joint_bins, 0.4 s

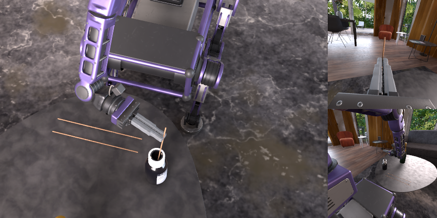R joints 9 83 0 70 97 81 27, 648 138 671, 34 94 -9, 94 -34 0, 2. Torso joints 4. Camera 1350 283 1971, -52 -10 -85, -25 97 3

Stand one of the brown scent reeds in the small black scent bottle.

130 145 129 112 127 127 127 0 128
